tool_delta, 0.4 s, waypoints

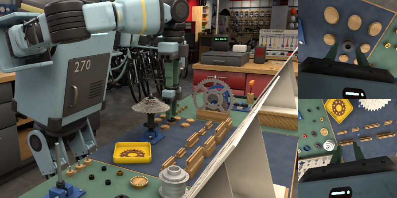R 71 179 878, 0 100 0, 46 0 89, 35. L 98 407 1243, -1 100 0, 46 0 89, 53. Camera 451, 0 26 97, 100 0 0

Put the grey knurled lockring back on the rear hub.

R500500500500500500510 L499502511500499500496
